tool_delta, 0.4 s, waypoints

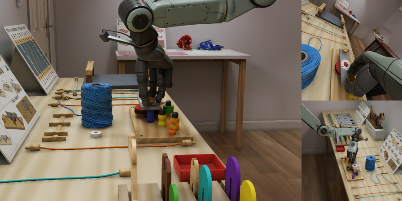R 1 232 1104, -1 100 1, 47 0 88, 36, tips 19 28 148, 31 83 150, 8 84 150, -13 48 80. Camera 318, 0 21 98, 100 -1 0

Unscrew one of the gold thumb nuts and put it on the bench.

R499500499499498533501t500500500i500500500r500500500
